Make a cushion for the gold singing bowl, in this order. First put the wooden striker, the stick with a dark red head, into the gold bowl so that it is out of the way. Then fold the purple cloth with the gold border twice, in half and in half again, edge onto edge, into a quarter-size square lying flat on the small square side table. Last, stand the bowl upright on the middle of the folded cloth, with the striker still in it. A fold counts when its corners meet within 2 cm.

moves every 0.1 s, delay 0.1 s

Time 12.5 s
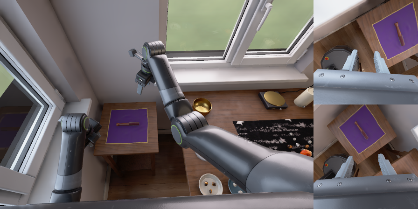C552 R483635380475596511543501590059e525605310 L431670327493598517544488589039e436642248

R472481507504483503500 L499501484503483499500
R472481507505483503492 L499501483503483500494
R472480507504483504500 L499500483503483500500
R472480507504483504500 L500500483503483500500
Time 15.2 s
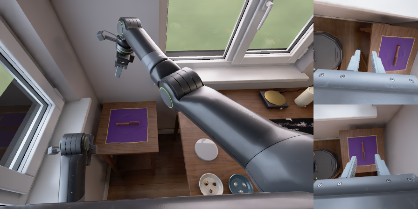C552 R458620387462592506495491600042e518578321 L430672313485597520496479598026e443643233

R502518498e500515502 L502518499e499519503
R502521497e500516501 L502521499e499520502
R502523497e500516501 L501524499e499520501
R502522497e500516501 L501522499e498520501
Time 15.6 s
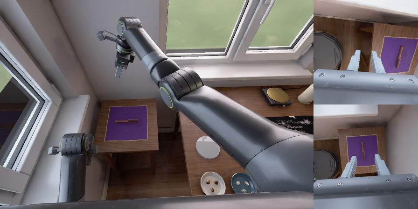C552 R458620387462592506496491600042e518578321 L430672313485597520496479598026e444643233

R502520498e500515502 L501520499e498520502
R501518498e500515502 L501519499e498520503
R502518498e500515502 L501519499e498521503
R502518497e500516502 L501518499e498521503
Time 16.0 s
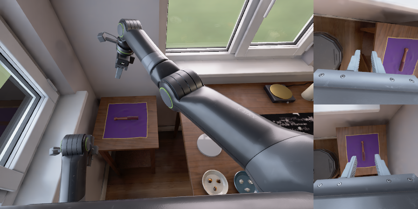C552 R458622387462592506496491600042e518578321 L430673313485597520496479598026e444643232

R502519497e500516502 L501519499e498520503
R502518498e500515502 L501518499e498520503
R502519498e500515502 L501519499e498520503
R502518498e500515502 L501518499e498520503
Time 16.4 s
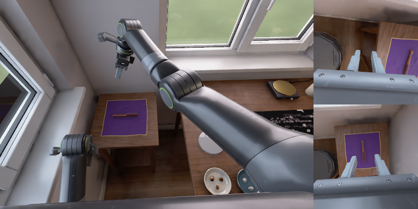C552 R458621387462592506495491600042e518578321 L430673313485597520496479598026e444643233

R502520497e500516501 L501520499e499520502
R502517497e500515501 L501518499e498520503
R501518498e500515502 L501519499e499520502
R501519498e500515502 L501519499e498520503
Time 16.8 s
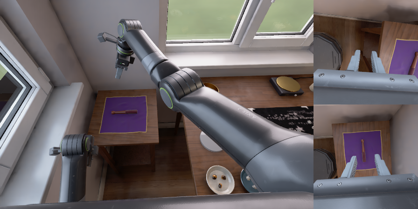C552 R458622387462592506495491600042e518578321 L430673313485597520496479598026e444643233

R502519498e500516502 L501519499e499520503
R502518497e500516501 L501518499e498520503
R502518497e500516501 L501518499e498520503
R502518498e500515502 L501518499e498520503
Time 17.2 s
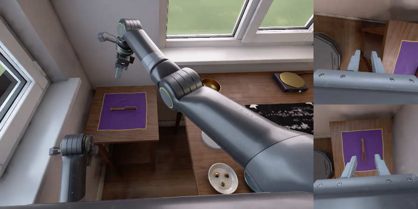C552 R458622387462592506495491600042e518578321 L430673313485597520496479598026e444643233

R502518498e500515502 L501518499e498520503
R502518498e500516502 L501519499e499520503
R501520498e500516501 L501520499e499520502
R501519498e500516501 L501520499e499520502
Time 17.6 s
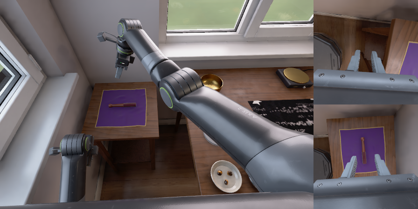C552 R458621387462592506495491600042e518578321 L430673313485597520496479598026e444643233

R502518498e500516501 L501518499e498520503
R502519498e500516501 L501519500e498520503
R502518498e500516501 L501519500e498520503
R501519497e500516501 L501519499e498520502
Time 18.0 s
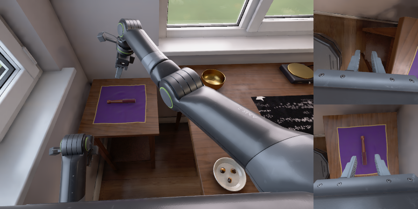C552 R458622387462592507496491600042e518578321 L430673313485597520496479598026e444643233

R501518498e500516501 L500517499e498520502
R502518498e500516502 L500518499e498520502
R502517498e500516502 L501519499e499520502
R502519498e500517501 L501520499e499520502
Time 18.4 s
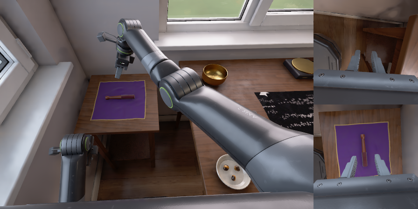C552 R458621387462592506495491600042e517578321 L430673313485597520496479598026e443643233

R501519498e500516501 L501519499e499520503
R501520498e500516501 L501519499e499520502
R501518498e500516501 L501518500e499520502
R502518498e500516501 L501518500e499520503
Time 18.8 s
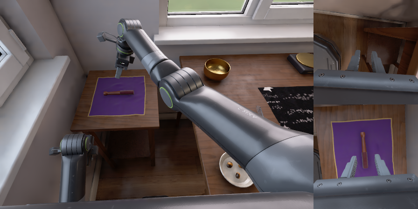C552 R458622387462592506496491600042e517578321 L430673313485597520496479598026e444643233

R502518498e500516501 L501519499e499520502
R502518498e500516501 L501519499e499520502
R501516498e500516501 L501517499e498520503
R501514498e500515502 L500513500e498520504
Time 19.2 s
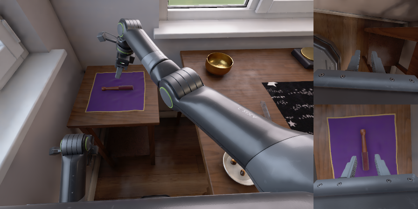C552 R458621387462592506495491600042e517578321 L430673313485597520496479598026e444643233

R502510498e500512502 L500510500e498517504
R502506498e500506502 L501507499e498511503
R501503498e500501501 L501504499e499505501
hold
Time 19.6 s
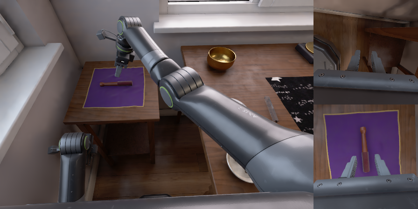C552 R458619387462592506495491600042e517577321 L430671313485597520496479598026e443643234

hold
R502500498
hold
hold
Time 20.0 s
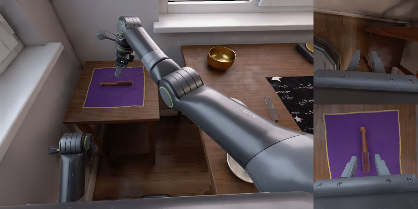C552 R458620387462592507496491600042e517577321 L430671314485597520496479598026e443643234

R501501498 L501501499
R501506498e500502502 L501506499e499507502
R501514498e500511502 L500514499e498516502
R502521499e500517501 L500522500e498521501
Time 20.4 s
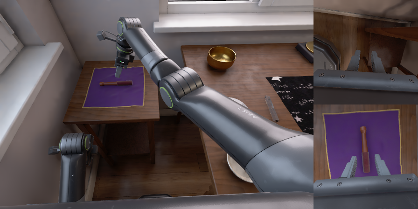C552 R458620387462592506495491600042e517577321 L430672314485597520496479598026e444643234

R502525499e500519501 L501526500e500521500
R501523499e500518501 L501523499e500520500
R501520498e500517501 L501520499e499520501
R501517498e500516501 L500517500e498520502
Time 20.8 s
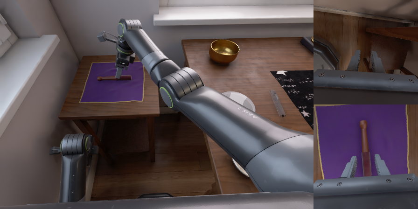C552 R458622387462592506496491600042e517578321 L430673313485597520496479598026e444643233

R501516498e500516501 L500515500e498520503
R501510498e500513502 L501510500e498518504
L501503499
hold
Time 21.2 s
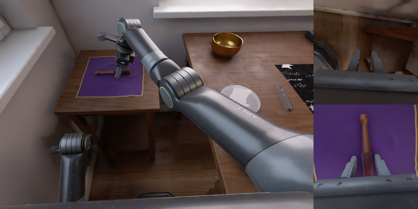C552 R458620387462592506495491600042e517577321 L430672314485597520496479598026e443643234

hold
hold
hold
R501499499500499500460
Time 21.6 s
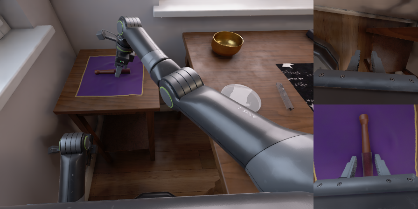C552 R458620387462592507496491600042e517577321 L430671314485597520496479598026e443643234

R501499499500499500460
R502499498500500500460
hold
R501499498500500500461
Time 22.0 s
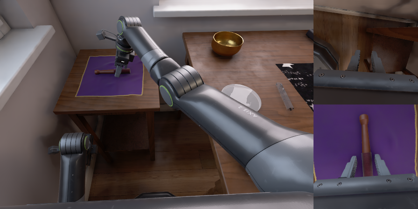C552 R458620387462592506495491599040e517577322 L430671314485597520496479598026e443643234

hold
hold
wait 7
R501499499
hold
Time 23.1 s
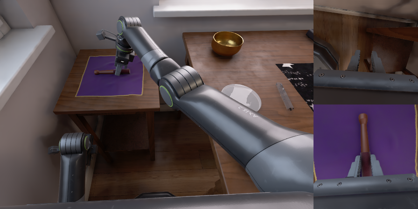C552 R458620387462592506495491600023e517577322 L430671313485597520496479598026e443643234

R502499499
R502499499
hold
hold
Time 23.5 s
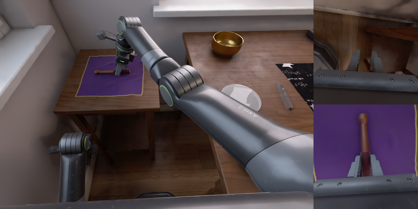C552 R458620387462592506495492600023e517576322 L430671313485597520496479598026e443643234

R501496498 L501497500
R501492498e500492501 L501492500e499493502
R501487499e500485501 L500487499e499486501
R501481498e500480501 L500482499e498482501
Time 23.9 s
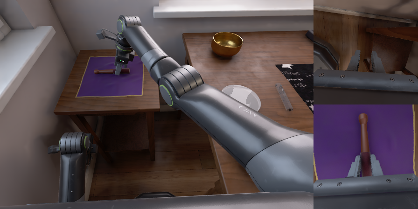C552 R458619387462592506495491599023e517577322 L430671314485597520496479598026e443644234

R502477498e500479501 L501478499e498481502
R502475498e500477501 L501474500e498480504
R502475499e500476501 L501475499e498480503
R501479499e500478501 L500480499e499480501
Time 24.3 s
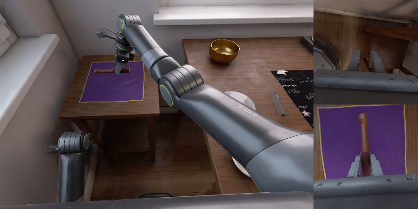C552 R458618387462592506495491599023e517577322 L430669314485597520496479598026e443644234

R501481498e500479501 L500482499e499480501
R501480498e500478501 L501480500e499480502
R501479498e500478501 L501480500e499480502
R501478498e500478501 L501479499e499480502
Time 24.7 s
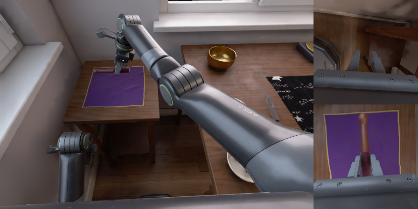C552 R458618387462592506495491599023e517577322 L430670314485597520496479598026e443644234

R502480498e500479501 L501480499e499480501
R502479498e500478501 L501480499e499480502
R501480499e500478501 L501481499e499480502
R501479499e500478501 L501480499e498481502
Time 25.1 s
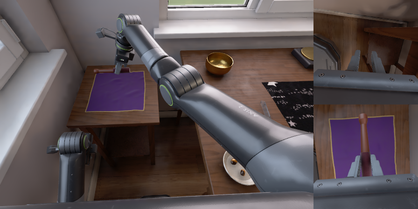C552 R458618387462592506495491599023e517577322 L430670313485597520496479598026e443644234

R501480498e500479501 L500481500e498481502
R502481498e500479501 L500480500e498481502
R502481498e500479501 L501480499e499480502
R502480498e500478501 L501480499e499480502
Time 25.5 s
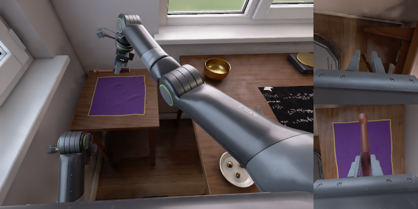C552 R458618387462592506495491599023e517577322 L430669313485597520496479598026e443644234

R501478498e500477501 L501480499e499480502
R501479498e500477501 L501480499e499480502
R501480498e500478501 L501481499e499480502
R502483498e500479501 L501483500e499480501
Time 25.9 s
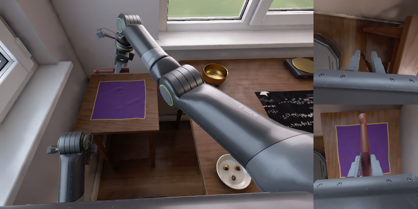C552 R458618387462592506495491599023e517577322 L430670313485597520496479598026e443644234

R502488498e500482500 L501488499e499482500
R501494498e500488501 L501493499e499490500
hold
hold
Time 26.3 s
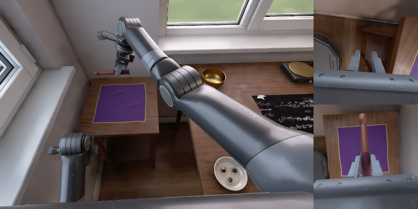C552 R458620387462593506495492600023e517577322 L430672313485597520496479598026e443643233

hold
hold
R503498498
R507498499500501501500
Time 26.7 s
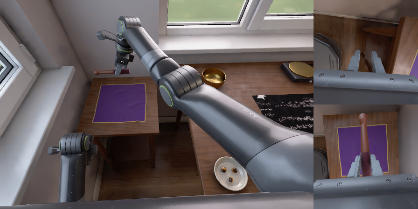C552 R458620387462592506495491599023e517576321 L430671313485597520496479598026e444643233

R514499501500502502500
R524500503501504504500
R534502504501506505500
R543503506501507506500
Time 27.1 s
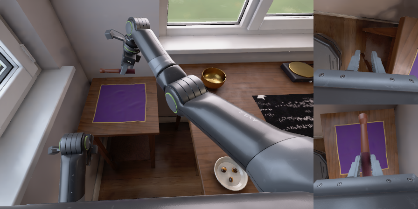C552 R466620389459591509500490600023e522584321 L430671313485597520496479598026e444643233

R548502508501507506500
R550502509501508507500
R550503509501508507500
R551503509501508507500
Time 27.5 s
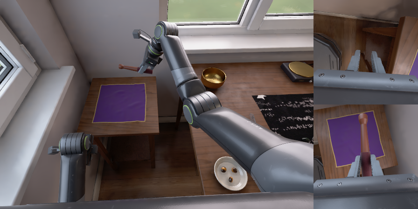C552 R486622393452586516513489599023e535598319 L430671313485597520496479598026e443643233

R551502509501508507500
R551503509501509507500
R550503509500509507500
R551503509501508507500
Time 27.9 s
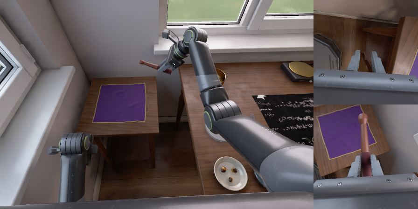C552 R509623397445581523527490596023e552605318 L430671313485597520496479598026e443643233

R551502509501508507500
R551502509501508507500
R550502509501509507500
R550502510502509507500
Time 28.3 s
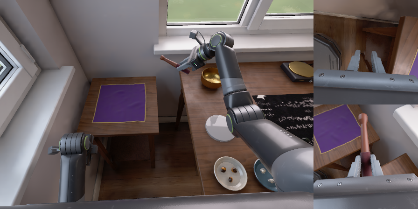C552 R531625401441574531539493592022e570608316 L430671313485597520496479598026e443643233

R550503509502508507500
R550502509501508507500
R550502509501509507500
R548504509501508506500
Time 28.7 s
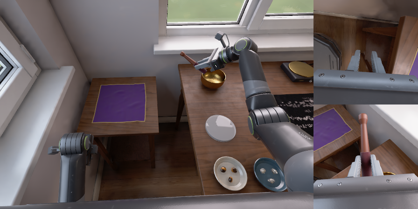C552 R553626406437567540551496586022e585606313 L430671313485597520496479598026e443643233

R544507508501507505500 L499500499
R535513506501506504500
R525521503501505503500
R514528500
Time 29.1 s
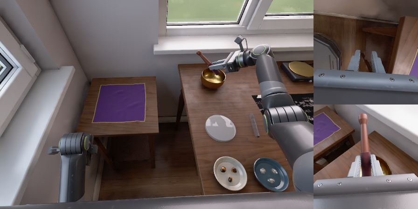C552 R571631410437561547560500580022e594602311 L429671313485597520496479598026e442643233

R506530498
R501525498
R500518498
R499511498500500500500
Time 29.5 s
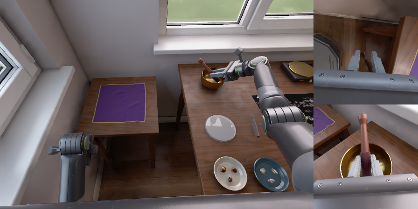C552 R574644409437561549561500579022e594603311 L429671313485597520496479598026e443643233

R499505498500500500520
hold
hold
hold
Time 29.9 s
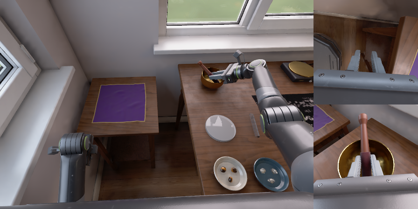C552 R574646409437561548561500579023e593603312 L429671313485597520496479598026e443643233

hold
hold
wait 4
R498498499
R497498499
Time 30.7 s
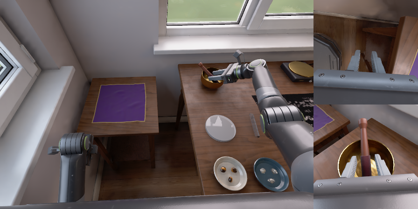C552 R574646409437561548561500579042e593603312 L430671313485597520496479598026e443643233

hold
hold
hold
R500495497 L500499500
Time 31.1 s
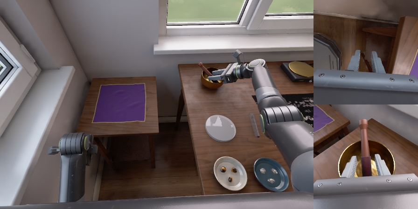C552 R574646410437561548561500579042e592603312 L430671313485597520496479598026e443643233

R502490496 L500498502
R505482494 L499497504
R505475492500500500495 L498496505
R501473489500499500500 L499494507
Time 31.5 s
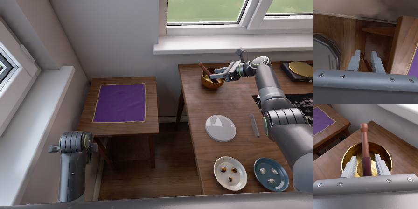C552 R575639407437561548561500579042e596604309 L429670315485597520496479598026e442643236

R495475485500498500491 L499493510
R484482479500496499500 L498492512
R473489475500493498497 L498492514
R464496472499492498500 L498492516499500500500
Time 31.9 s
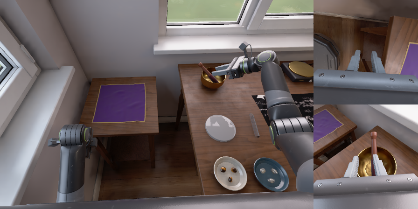C552 R569631399435562545556499583030e599609303 L429667321485597520496479598026e439643242

R459501470499491499496 L497491518
R457504469499491499500 L497492520498500499500
R457504468499491498500 L497493520
R457504469500490497500 L496495520498500500500
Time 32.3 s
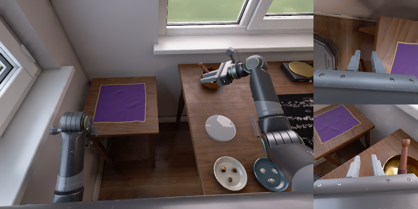C552 R553633388432564536547499589026e595616298 L428664328485597518496482598026e436642251

R456506471499490497500 L496496520497500500500
R456511474499489498500 L496497521496500500500
R456514477499489498500 L496499521496500500500
R456516479499488497500 L496500521496500500500
